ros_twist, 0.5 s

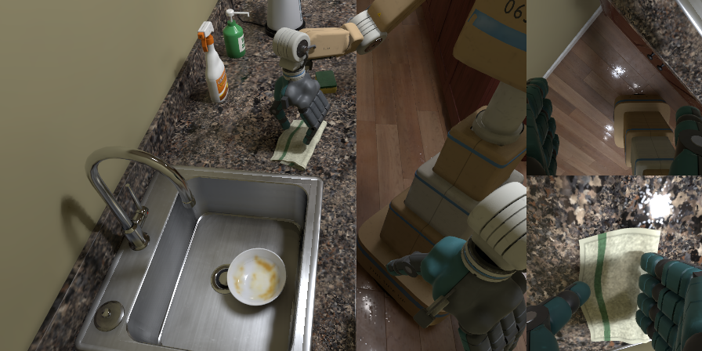R 469 -363 921, -4 7 -100, -46 88 8, 63, tips 0 -45 180, 43 43 184, 14 43 184, -14 43 184, -43 43 184. L 652 241 1037, 0 0 -100, 0 -100 0, 156, tips 0 97 180, 43 -93 183, 14 -93 183, -14 -93 183, -43 -93 183. Camera 974 258 1650, -32 -56 -77, -81 58 -8

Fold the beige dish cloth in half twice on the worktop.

right_twist: {linear: {x: 0.001, y: -0.004, z: -0.021}, angular: {x: 0.00, y: 0.00, z: 0.00}}
right_gripper: {position: 0.069}
right_thumb: {thumb_x: 0.000, thumb_y: 0.000, thumb_z: 0.000}
right_index: {index_x: 0.000, index_y: 0.000, index_z: 0.000}
right_middle: {middle_x: 0.000, middle_y: 0.000, middle_z: 0.000}
right_ring: {ring_x: 0.000, ring_y: 0.000, ring_z: 0.000}
right_little: {little_x: 0.000, little_y: 0.000, little_z: 0.000}
left_twist: {linear: {x: 0.000, y: 0.000, z: 0.000}, angular: {x: 0.00, y: 0.00, z: 0.00}}
left_gripper: {position: 0.156}
left_thumb: {thumb_x: 0.000, thumb_y: 0.000, thumb_z: 0.000}
left_index: {index_x: 0.000, index_y: 0.000, index_z: 0.000}
left_middle: {middle_x: 0.000, middle_y: 0.000, middle_z: 0.000}
left_ring: {ring_x: 0.000, ring_y: 0.000, ring_z: 0.000}
left_little: {little_x: 0.000, little_y: 0.000, little_z: 0.000}
